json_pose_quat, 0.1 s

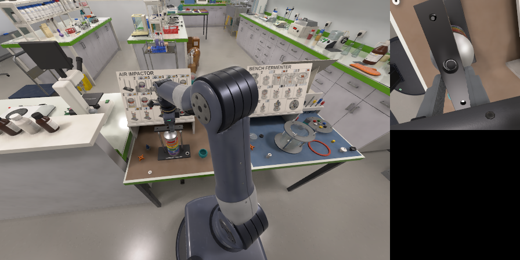R 485 214 246, 0 0 -100, 100 -1 0, 29. Base. Head -6 49. Camera 18 146 751, 65 -7 -75, -11 -99 0
{"arm": {"position": [0.485, 0.214, 0.246], "rotation": [0.001, -0.710, -0.704, 0.002], "gripper": 0.029}, "base": [0.000, 0.000, 0.000], "head": [-0.106, 0.855]}

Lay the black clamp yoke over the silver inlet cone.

{"arm": {"position": [0.485, 0.215, 0.243], "rotation": [0.000, -0.712, -0.702, 0.000], "gripper": 0.020}}
